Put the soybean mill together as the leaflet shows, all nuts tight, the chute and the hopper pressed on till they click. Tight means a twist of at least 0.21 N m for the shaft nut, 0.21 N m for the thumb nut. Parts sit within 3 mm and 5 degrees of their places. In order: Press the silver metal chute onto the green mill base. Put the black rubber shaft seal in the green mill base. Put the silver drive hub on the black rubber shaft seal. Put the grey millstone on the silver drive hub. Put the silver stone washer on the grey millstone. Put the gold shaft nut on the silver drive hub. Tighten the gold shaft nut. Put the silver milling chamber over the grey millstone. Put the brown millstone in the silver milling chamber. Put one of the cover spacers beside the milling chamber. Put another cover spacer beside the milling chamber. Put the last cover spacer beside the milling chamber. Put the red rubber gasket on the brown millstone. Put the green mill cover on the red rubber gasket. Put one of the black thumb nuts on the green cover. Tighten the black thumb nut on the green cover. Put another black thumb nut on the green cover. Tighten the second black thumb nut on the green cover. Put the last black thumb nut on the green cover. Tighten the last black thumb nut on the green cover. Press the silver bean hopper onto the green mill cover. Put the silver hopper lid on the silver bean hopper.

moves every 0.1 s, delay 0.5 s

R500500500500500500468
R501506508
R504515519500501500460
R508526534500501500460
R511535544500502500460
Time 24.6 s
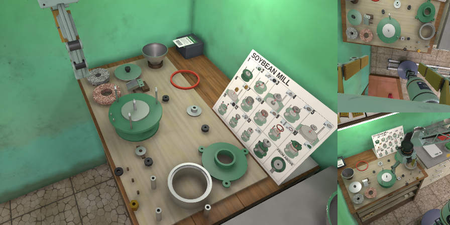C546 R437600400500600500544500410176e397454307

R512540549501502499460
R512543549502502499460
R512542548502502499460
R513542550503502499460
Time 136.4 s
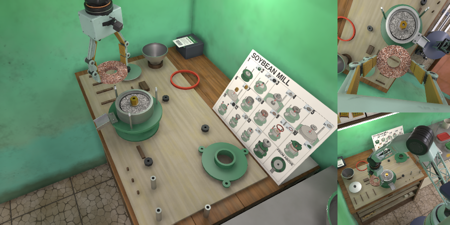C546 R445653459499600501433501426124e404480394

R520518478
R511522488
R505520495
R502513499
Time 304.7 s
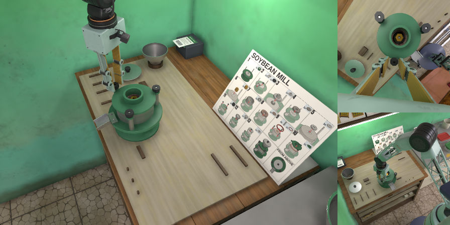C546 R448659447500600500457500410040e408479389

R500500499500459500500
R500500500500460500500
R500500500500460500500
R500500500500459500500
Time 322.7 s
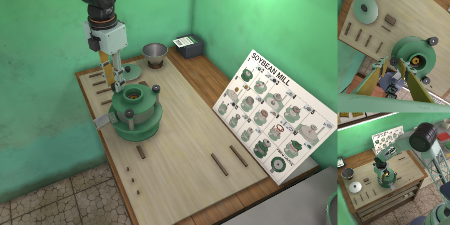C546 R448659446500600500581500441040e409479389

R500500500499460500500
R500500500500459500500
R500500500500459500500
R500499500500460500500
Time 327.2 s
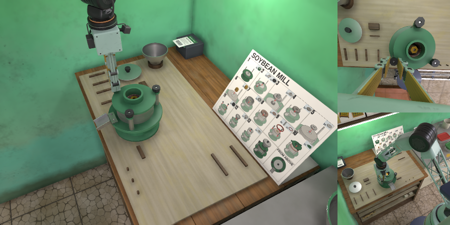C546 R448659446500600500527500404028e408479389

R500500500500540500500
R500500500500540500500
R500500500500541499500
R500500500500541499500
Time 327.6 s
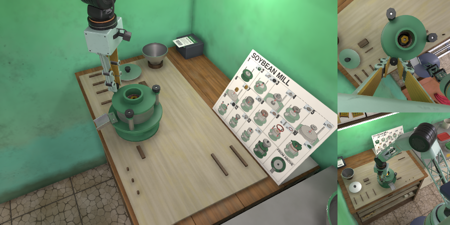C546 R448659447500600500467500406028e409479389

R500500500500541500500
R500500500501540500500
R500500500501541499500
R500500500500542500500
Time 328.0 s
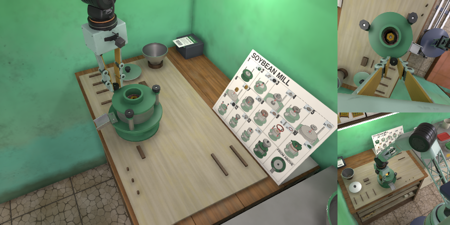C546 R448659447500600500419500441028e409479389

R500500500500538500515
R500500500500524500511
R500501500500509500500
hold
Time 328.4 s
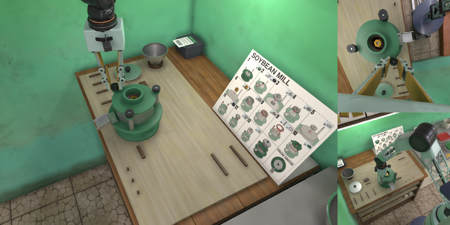C546 R448659447500600500400500497029e409479389

R500500500
hold
hold
hold
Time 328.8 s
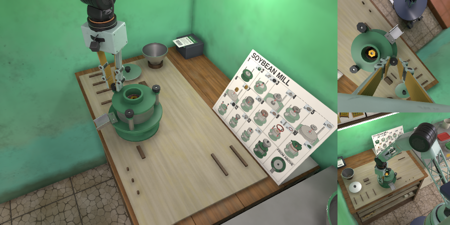C546 R448659447500600500409500541034e408479389

hold
R500500500500483500500
R500500500500466500500
R500500500500458500500
R499500500500457500500
R499500500500457500500
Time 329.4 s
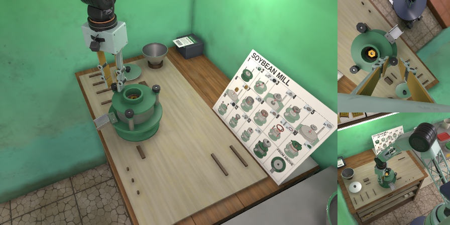C546 R448660447500600500409500541040e409479389

R500500500500458500500
R501500500500459500500
R501500500500460500500
R500500500500460500500
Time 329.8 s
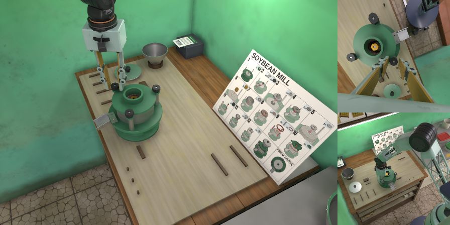C546 R448660447500600500400500503040e409479389

R500500500500459500500
R500500500500459500500
R500500500500459500500
R500500500500458500500
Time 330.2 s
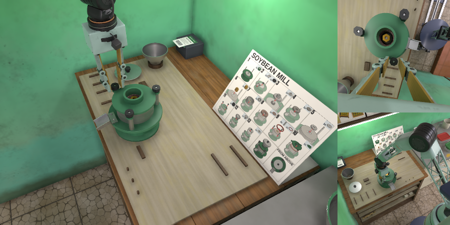C546 R448660447500600500417500444040e408479389

R500500500500459500500
R500500500500459500500
R500500500500459500500
R500500500500458499500
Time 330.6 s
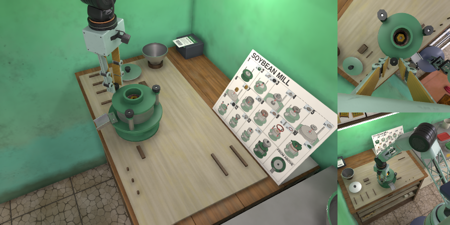C546 R448660447500600500464500407040e409479389

R500500500500458499500
R500500500500459500500
R501500500499459500500
R501500500499459500500
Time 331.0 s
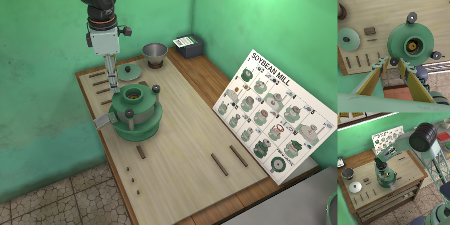C546 R448660447500600500524500403040e409479389

R499500500500458500500
R500500499500458500500
R500500499500459500500
R500500500500460500500
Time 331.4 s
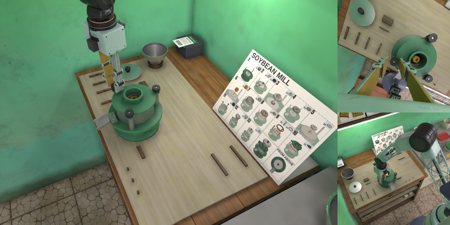C546 R448660447500600500576500435040e408479389

R500500500500459500500
R500500500500458500500
R500500500500458500500
R500500500500458500500
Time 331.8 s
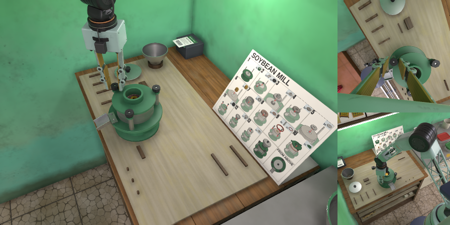C546 R448660446500600500600500491040e409479389

R500500501500458500500
R500500501500467500475
R500500500500483500500
R500500500500495500500
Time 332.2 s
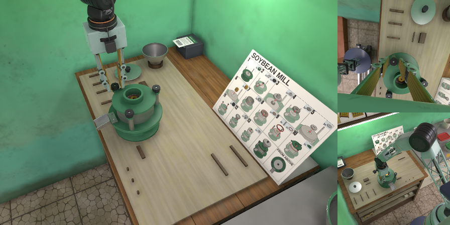C546 R448660446500600500587500550040e409479389

R500500500
hold
hold
hold
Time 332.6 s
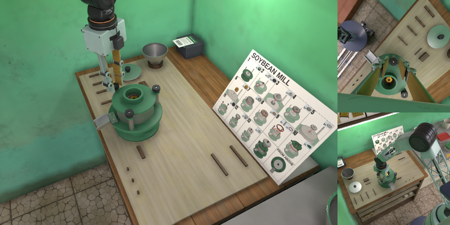C546 R448660447500600500545500589040e409479389

hold
R500500500500517500500
R500500500500534500500
R500499501500541500500
R500499501500541500500
R500500501500541500500
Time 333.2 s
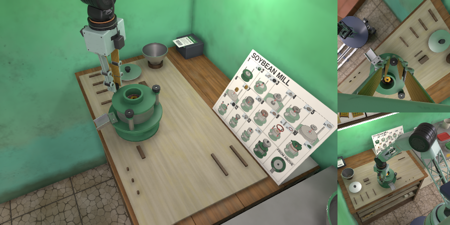C546 R448660446500600500541500591029e409479389

R500500501500541500500
R500500501500540500500
R500500501500540500500
R500500501500541500500
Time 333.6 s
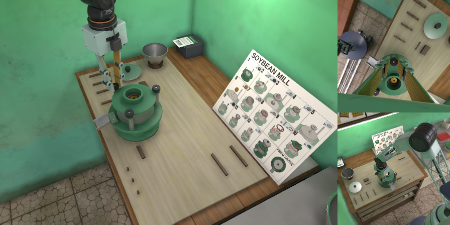C546 R448660446500600500573500569029e409479389

R500500501500541500500
R500500500500541499500
R500500500500542499500
R500500500500542500500
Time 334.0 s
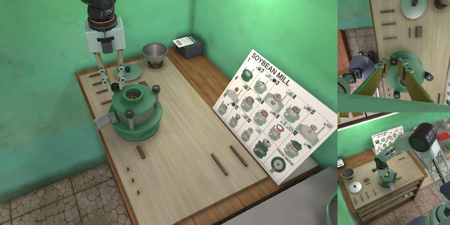C546 R448660446500600500599500515029e409480390

R500500500500542500500
R500500500500541500500
R500500500500541500500
R500500500500541500500
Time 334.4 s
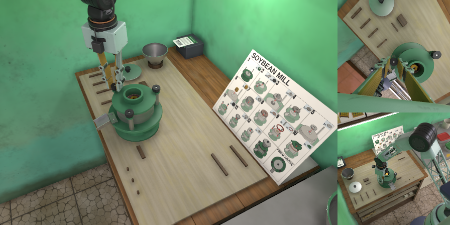C546 R448660446500600500590500456029e409480389

R500500500500541500500
R500500500500540500500
R500500501500540500500
R500500501500541500500
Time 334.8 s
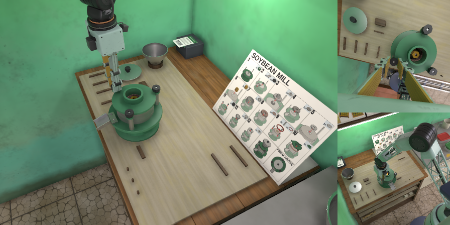C546 R448660446500600500548500412029e408479389

R500500500501542500500
R500500500501542500500
R500500500501542500500
R500500500500541500500
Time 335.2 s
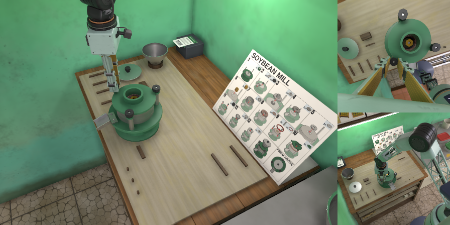C546 R448660447500600500490500400029e408479390

R500500500500541500500
R500500500500541500500
R500500500500542500500
R500500500500542500500
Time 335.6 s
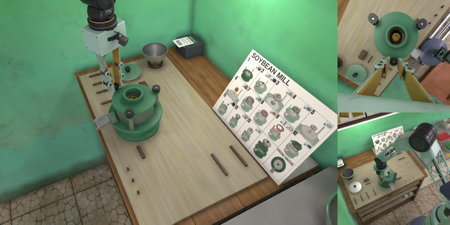C546 R448660447500600500434500425029e409480390

R500500500500541500500
R500500500500537500500
R500500500500523499500
hold
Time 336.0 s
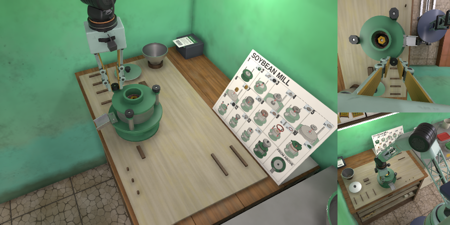C546 R448660447500600500403500476029e409480390

hold
R500500500500497500514
R500500500500483500511
R501500500500467500500
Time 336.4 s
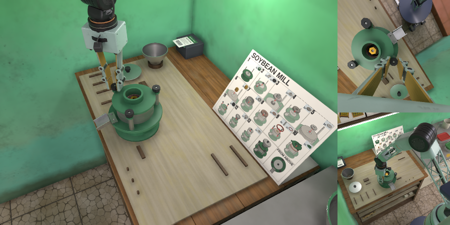C546 R448660447500600500406500534029e409480390

R501500500500459500500
R500500500500457500500
R499500500500458500500
R500500500500458500500
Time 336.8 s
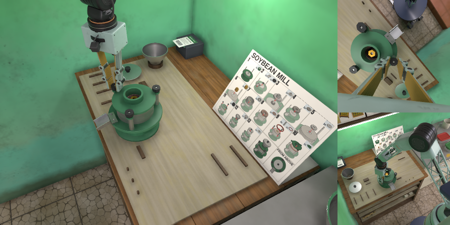C546 R448660447500600500408500539029e409480389

R500500500500458500500
R500500500500458500500
R500500500500458500500
R500500500500458500500
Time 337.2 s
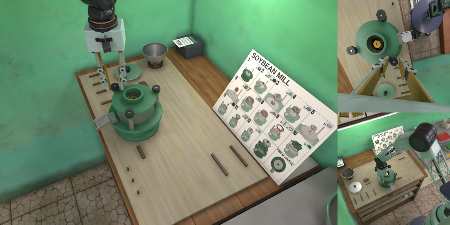C546 R448660447500600500401500486040e409480389

R500500500500458500500
R500500500500458499500
R500500500500458499500
R500500500500458500500
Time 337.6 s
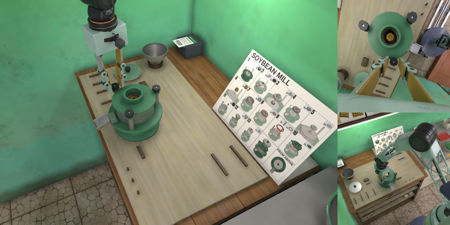C546 R448660447500600500428500431040e409480389

R500500500500460500475
R500500500500475500500
R499500500500490500500
hold
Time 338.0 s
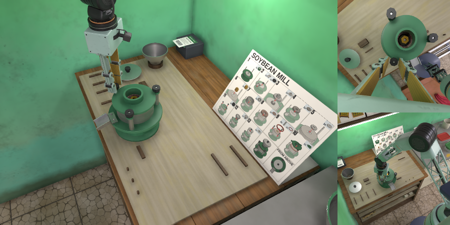C546 R448660447500600500482500402040e409479389

hold
hold
hold
R500500500500517500500
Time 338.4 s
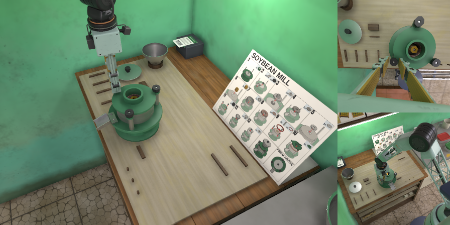C546 R448660446500600500534500406033e409479389

R500500500500534500500
R500500500500542500500
R500500500500542500500
R500500500500491500500
hold
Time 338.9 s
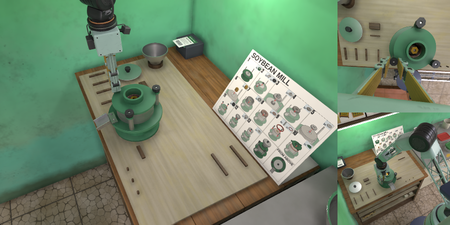C546 R448660446500600500534500406029e409479389

hold
hold
hold
R500500500500506500500
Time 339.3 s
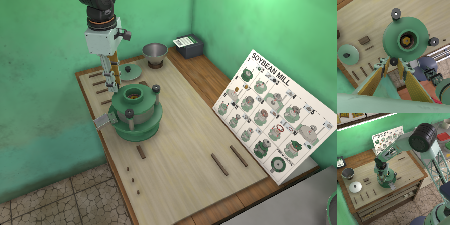C546 R448660447501600500481500402031e408479390

R500500500500510500500
R500500500500509500500
hold
hold
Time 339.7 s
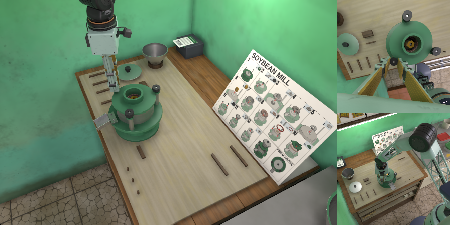C546 R448660446501600500506500400028e408479389

R501500500500502500515
R501500500500502500514
hold
hold
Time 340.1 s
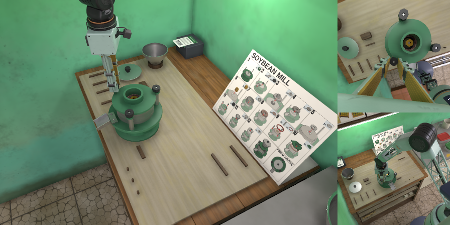C546 R448660446501600500498500400029e408479390

hold
hold
hold
hold
R501487502
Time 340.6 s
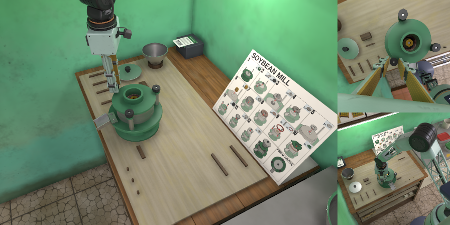C546 R448660447501600500497500400042e408479389

R503476508
R510477528
R518490550500500500532
R523502561
R522507560500500500540
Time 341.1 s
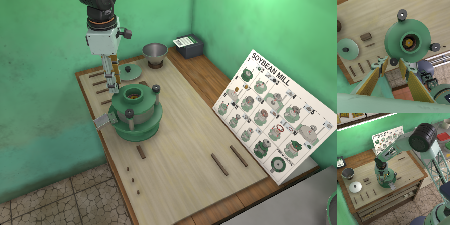C546 R448660446500600500496500400043e408479390

R521513560501500500540
R521518560502500500540
R522519559502500499540
R523520558503500499540
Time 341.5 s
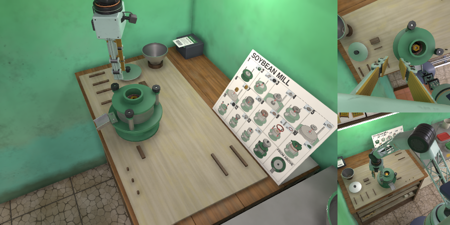C546 R453652461500600500496500400046e407480391

R523522559503500499540
R522521559
R521520559
R521520557
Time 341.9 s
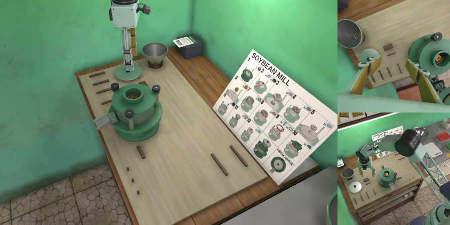C546 R462657485499600498496498400102e414495407

R520519553
R517518549
R513514541
R511512533
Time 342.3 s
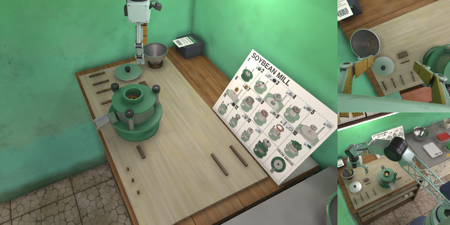C546 R471665509498600497496497400149e420516422

R508508523
R505505515
R503502508
hold
